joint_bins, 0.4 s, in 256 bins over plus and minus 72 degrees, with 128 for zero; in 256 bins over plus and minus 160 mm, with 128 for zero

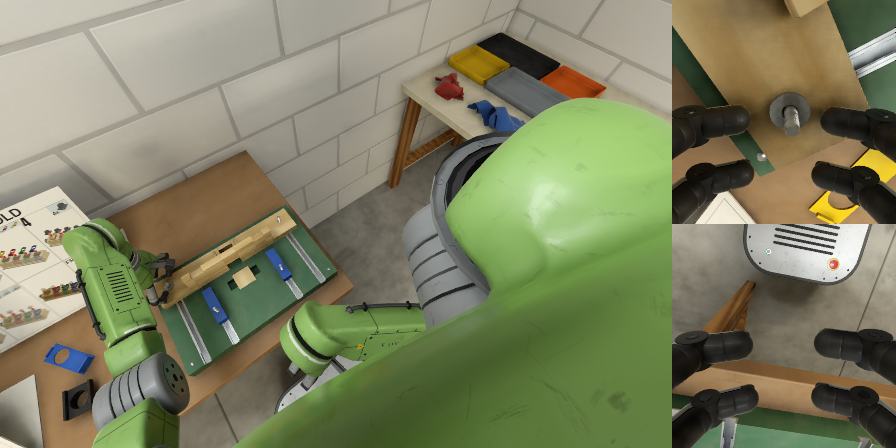R joints -59 -55 41 124 124 143 81, 164 -62 123, 1 0 -100, -21 98 0, 33, tips 19 -24 131, 18 25 131, -18 24 131, -18 -24 131. L joints -4 14 26 58 138 122 110, 565 168 60, 0 0 -100, -85 52 0, 37, tips 18 27 131, 18 -26 131, -18 -26 130, -18 25 130. Torso joints 844. Base. Camera 85 -42 815, 40 -31 -86, -61 -79 0

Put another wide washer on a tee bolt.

115 129 121 133 129 126 142 66 128 128 128 128 128 128 128 128 128 128 128 128 128 126 133 130 124 135 124 75 128 128 128 128 128 128 128 128 128 128 129 129 128 128 128 128
